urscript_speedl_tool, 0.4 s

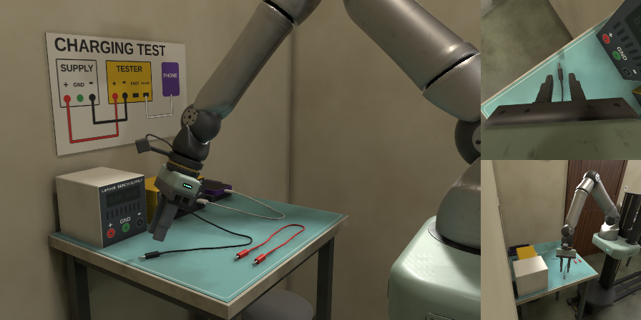R -159 289 739, -38 91 -18, -43 0 90, 28. Base. Camera 341, 0 20 98, 100 0 0

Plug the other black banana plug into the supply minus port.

speedl(in_tool([-0.003, -0.001, 0.030, 0.03, 0.01, -0.04]), a=5)
rq_move(191)
set_base([0.000, 0.000, 0.000])
